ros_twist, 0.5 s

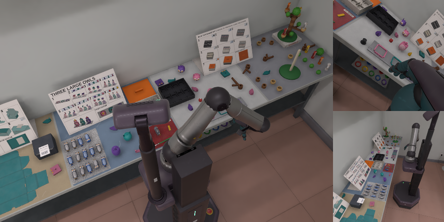R 89 -414 177, 0 0 -100, 100 0 0, 96, tips 15 -12 123, 21 106 124, 4 106 125, -13 107 122, -28 104 102. Base. Camera -499 254 1526, 54 -22 -81, -44 -90 -5

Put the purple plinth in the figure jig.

twist: {linear: {x: 0.160, y: 0.044, z: 0.001}, angular: {x: 0.00, y: 0.00, z: 0.02}}
gripper: {position: 0.096}
thumb: {thumb_x: 0.000, thumb_y: 0.000, thumb_z: 0.000}
index: {index_x: 0.000, index_y: 0.000, index_z: 0.000}
middle: {middle_x: 0.000, middle_y: 0.000, middle_z: 0.000}
ring: {ring_x: 0.000, ring_y: 0.000, ring_z: 0.000}
little: {little_x: 0.000, little_y: 0.000, little_z: 0.000}
cmd_vel: {linear: {x: 0.000, y: 0.000}, angular: {z: 0.000}}
